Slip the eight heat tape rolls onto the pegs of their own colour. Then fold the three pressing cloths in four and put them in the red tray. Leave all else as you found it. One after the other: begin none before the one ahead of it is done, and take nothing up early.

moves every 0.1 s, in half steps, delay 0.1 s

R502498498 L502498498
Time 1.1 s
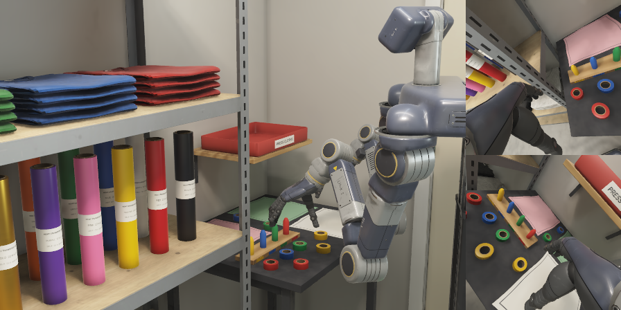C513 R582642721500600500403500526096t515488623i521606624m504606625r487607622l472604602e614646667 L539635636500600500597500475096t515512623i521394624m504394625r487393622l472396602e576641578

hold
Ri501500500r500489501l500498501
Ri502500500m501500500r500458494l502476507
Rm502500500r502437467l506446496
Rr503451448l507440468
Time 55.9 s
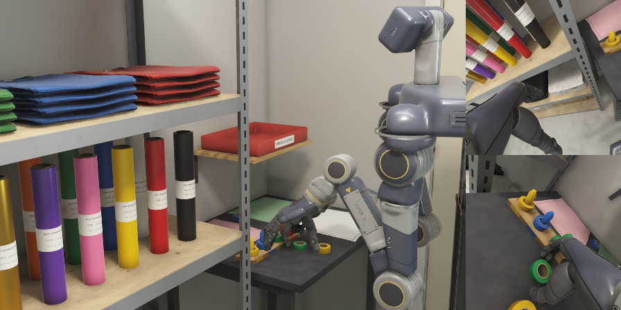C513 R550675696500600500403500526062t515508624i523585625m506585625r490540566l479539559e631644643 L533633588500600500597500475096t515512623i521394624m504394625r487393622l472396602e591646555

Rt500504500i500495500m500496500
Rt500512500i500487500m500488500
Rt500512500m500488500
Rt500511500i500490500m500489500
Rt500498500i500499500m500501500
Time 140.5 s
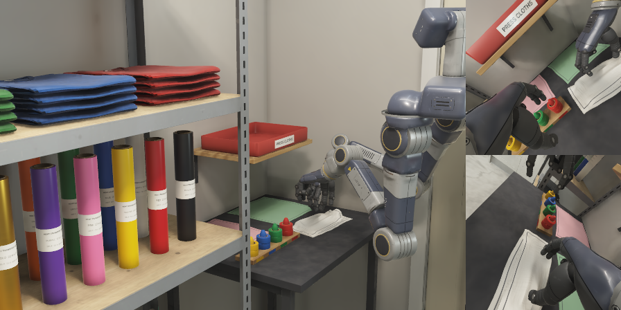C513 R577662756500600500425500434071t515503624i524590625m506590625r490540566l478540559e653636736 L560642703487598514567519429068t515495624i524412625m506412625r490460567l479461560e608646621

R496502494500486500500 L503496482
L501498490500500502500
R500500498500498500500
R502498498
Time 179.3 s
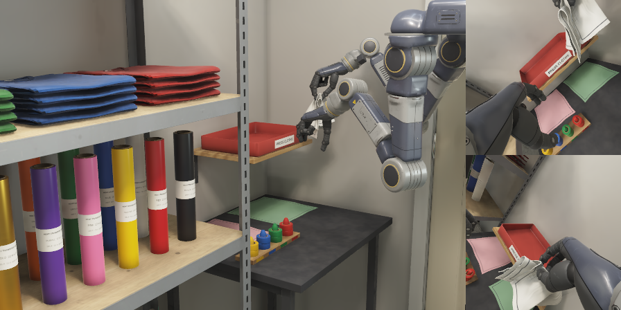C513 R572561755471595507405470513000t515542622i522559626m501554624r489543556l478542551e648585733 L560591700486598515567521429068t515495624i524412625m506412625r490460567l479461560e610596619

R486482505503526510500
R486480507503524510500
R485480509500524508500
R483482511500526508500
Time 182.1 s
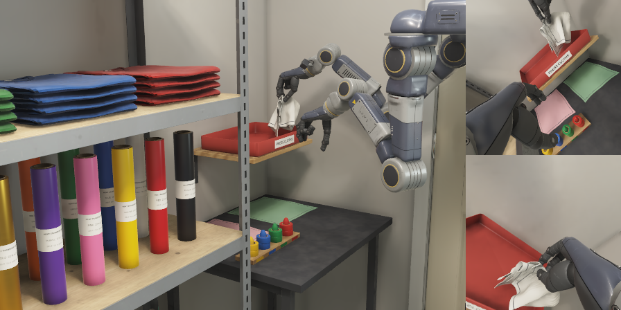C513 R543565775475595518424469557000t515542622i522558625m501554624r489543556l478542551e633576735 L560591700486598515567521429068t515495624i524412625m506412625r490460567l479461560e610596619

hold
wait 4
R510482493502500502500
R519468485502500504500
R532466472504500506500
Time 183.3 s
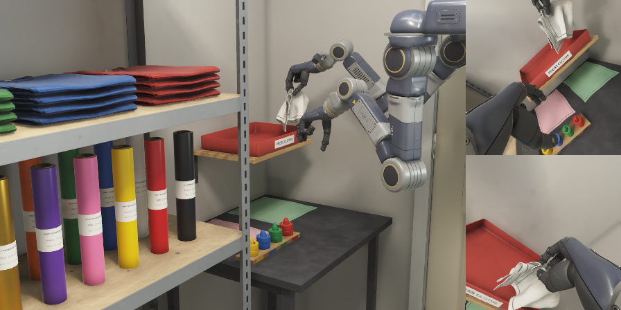C513 R553559766470593522426463555000t515542622i522558625m501554624r489543556l478542551e638582731 L560591700486598515567521429068t515495624i524412625m506412625r490460567l479461560e610596619

R559518454
R546540467498500496500
R525558480494500492500
R502566496491500489500
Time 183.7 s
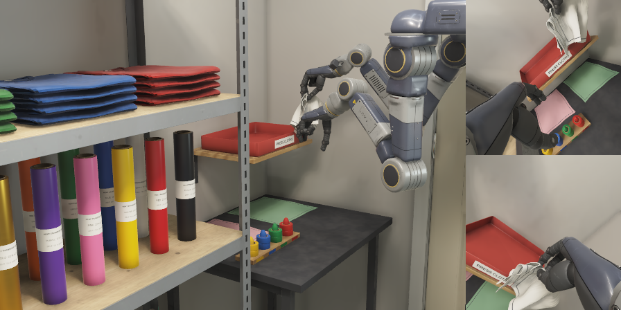C513 R564565758470593522425463555000t515542622i522558625m501554624r489543556l478542551e648589724 L560591700486598515567521429068t515495624i524412625m506412625r490460567l479461560e610596619

R481562511491500487500
R460544527491500487500
R444528537491500489500e462474534
R438518542494500492500
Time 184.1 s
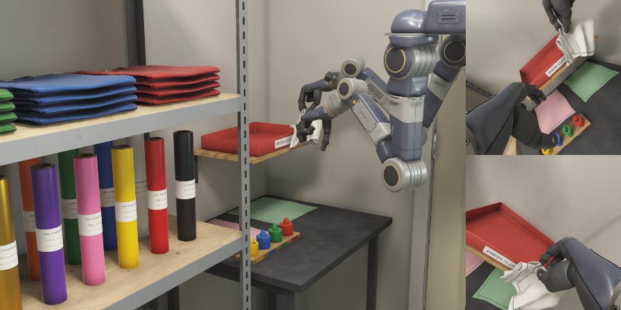C513 R558577761479597516422474557000t515542622i522558625m501554624r489543556l478542551e644586727 L560591700486598515567521429068t515495624i524412625m506412625r490460567l479461560e610596619

R443516544496500494500
R446518541498500496500
R448520539
R452522533500500500500
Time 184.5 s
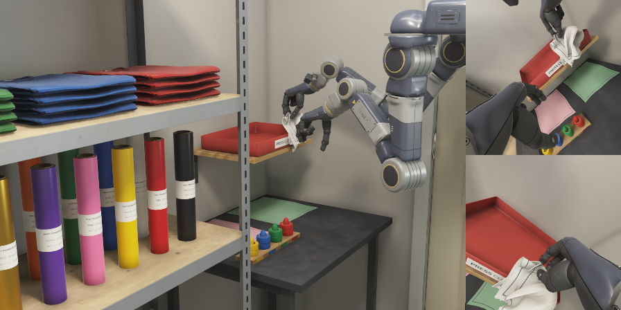C513 R546582771484598512421480558000t515542622i522558625m501554624r489543556l478542551e636580733 L560591700486598515567521429068t515495624i524412625m506412625r490460567l479461560e610596619

R456522527
R465518522
R477510515
R490504507
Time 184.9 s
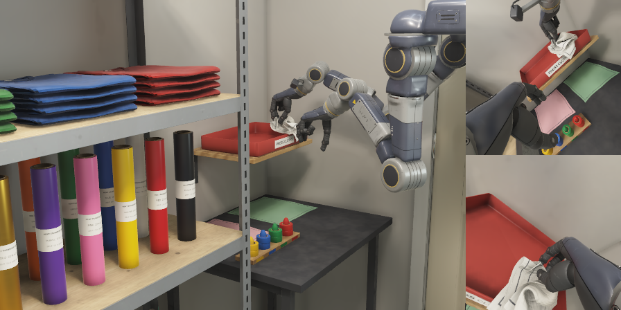C513 R537586777485598512421480558000t515542622i522558625m501554624r489543556l478542551e632576735 L560591700486598515567521429068t515495624i524412625m506412625r490460567l479461560e610596619

hold
hold
hold
R502498500
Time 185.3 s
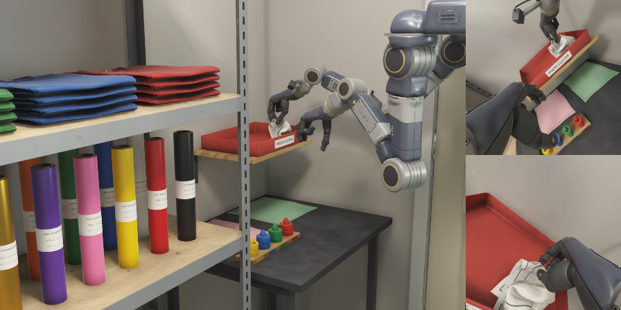C513 R536587778484598512421480558000t515542622i522558625m501554624r489543556l478542551e632576735 L560591700486598515567521429068t515495624i524412625m506412625r490460567l479461560e610596619

hold
R498502502500500502500
R492506506
R483514513
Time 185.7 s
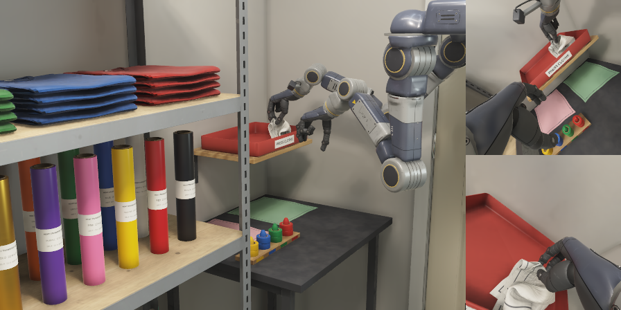C513 R535588779483598512422479558000t515542622i522558625m501554624r489543556l478542551e632576735 L560591700486598515567521429068t515495624i524412625m506412625r490460567l479461560e610596619

R471520520502500502500
R465524522504500504500
R463524522
R465524522504500506500
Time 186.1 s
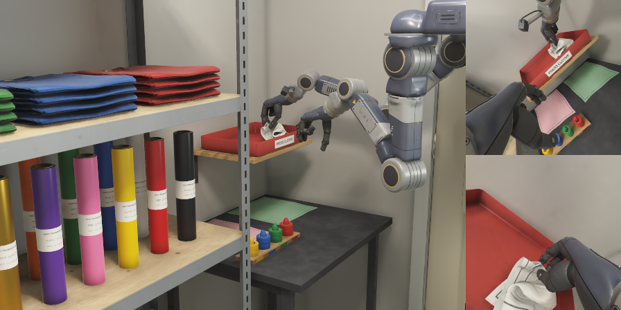C513 R528593784482597514422477558000t515542622i522558625m501554624r489543556l478542551e628572736 L560591700486598515567521429068t515495624i524412625m506412625r490460567l479461560e610596619

R465524522504500508500
R467522520504500508500
R471518518507500510500
R475516514506500508500
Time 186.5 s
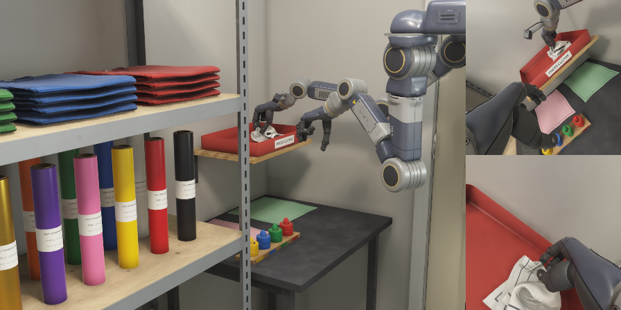C513 R520598789477596517423471557000t515542622i522558625m501554624r489543556l478542551e625568737 L560591700486598515567521429068t515495624i524412625m506412625r490460567l479461560e610596619

R481510509504500506500
R488504505
hold
R502498500502500502500
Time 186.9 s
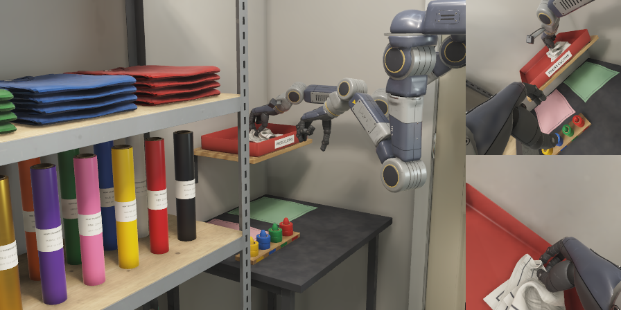C513 R517600791475595519424468556000t515542622i522558625m501554624r489543556l478542551e623566737 L560591700486598515567521429068t515495624i524412625m506412625r490460567l479461560e610596619

hold
hold
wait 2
R502500500
hold
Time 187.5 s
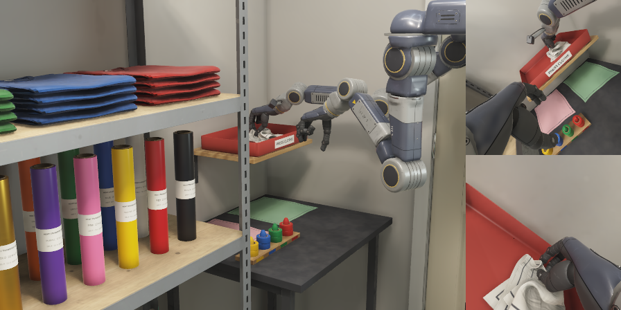C513 R517600791474595520424468556000t515542622i522558625m501554624r489543556l478542551e623566737 L560591700486598515567521429068t515495624i524412625m506412625r490460567l479461560e610596619

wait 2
Ri500499499m503501500
Ri498507500m501507500
Ri498509501m502508500
Ri499510500m502508500
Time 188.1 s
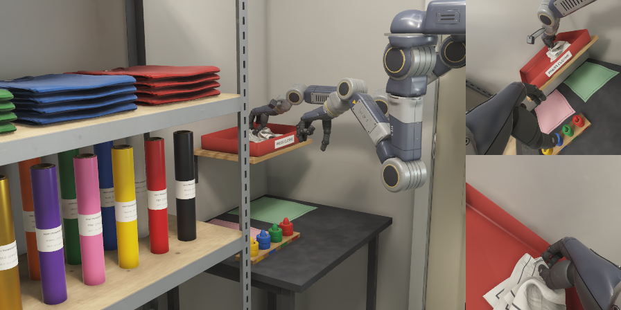C513 R517600791474595520424468556000t518559615i521570627m502562625r489543556l478542551e623566737 L560591700486598515567521429068t515495624i524412625m506412625r490460567l479461560e610596619

Ri500510500m502510501
Ri500510499m501510501
Ri500511499m501510500
Ri500510499m500510500
